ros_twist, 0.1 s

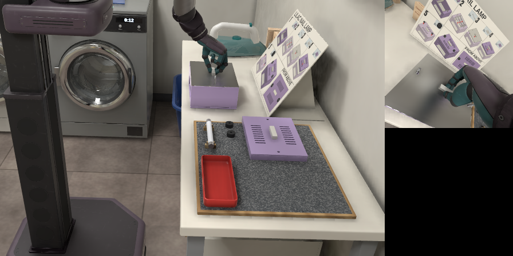R 493 159 102, 0 0 -100, 100 2 0, 6, tips 14 37 123, 17 57 124, 5 57 124, -9 41 57, -20 38 54. Base. Camera 369 -1260 685, 4 86 -50, 100 -1 5

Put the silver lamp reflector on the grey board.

twist: {linear: {x: 0.000, y: 0.000, z: 0.020}, angular: {x: 0.00, y: 0.00, z: 0.00}}
gripper: {position: 0.000}
thumb: {thumb_x: 0.000, thumb_y: 0.000, thumb_z: 0.000}
index: {index_x: 0.000, index_y: 0.000, index_z: 0.000}
middle: {middle_x: 0.000, middle_y: 0.000, middle_z: 0.000}
ring: {ring_x: 0.000, ring_y: 0.000, ring_z: 0.000}
little: {little_x: 0.000, little_y: 0.000, little_z: 0.000}
cmd_vel: {linear: {x: 0.000, y: 0.000}, angular: {z: 0.00}}
